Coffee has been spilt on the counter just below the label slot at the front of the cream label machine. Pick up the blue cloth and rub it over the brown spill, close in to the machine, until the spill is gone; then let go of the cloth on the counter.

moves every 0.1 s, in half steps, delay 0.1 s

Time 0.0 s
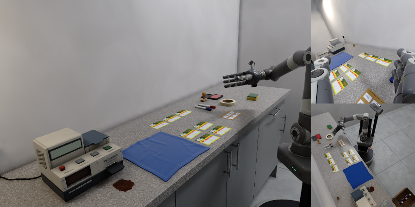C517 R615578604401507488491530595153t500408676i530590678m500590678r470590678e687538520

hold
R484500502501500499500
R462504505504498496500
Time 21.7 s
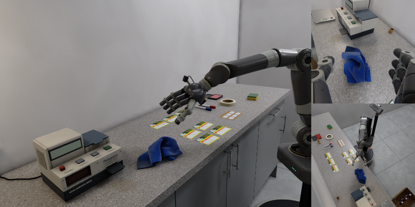C517 R514587495420557482474494596151t500413676i530586678m500587678r470586679e667540523

Rt500495499i500502500
Rt500497499
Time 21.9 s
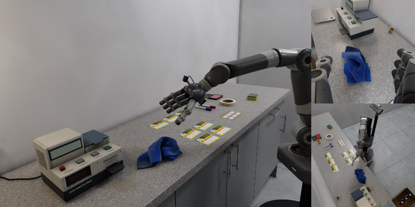C517 R514587495420557482474494596153t500410677i530591678m500591678r470591678e667540523

hold
Rt500499500
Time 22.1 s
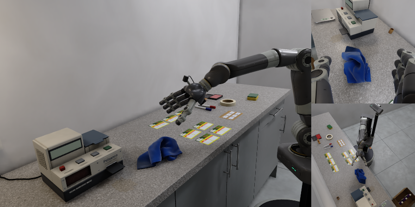C517 R514587495420557482474494596153t500408676i530590678m500591678r470591678e667540523

hold
hold
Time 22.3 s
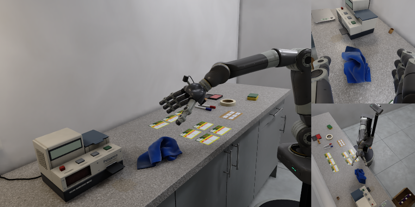C517 R514587495420557482474494596153t500407676i530590678m500591678r470591678e667540523

hold
hold
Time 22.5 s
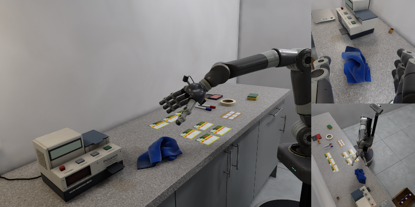C517 R514587495420557482474494596153t500407676i530590678m500591678r470591678e667540523

hold
hold
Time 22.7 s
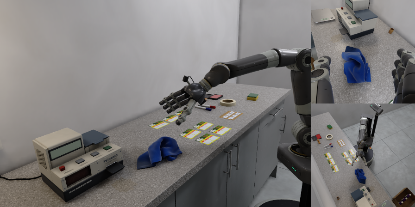C517 R514587495420557482474494596153t500407676i530590678m500591678r470591678e667540523

hold
hold
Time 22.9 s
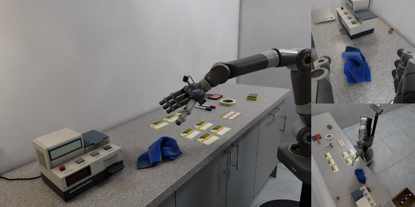C517 R514587495420557482474494596153t500407676i530590678m500591678r470591678e667540523

done
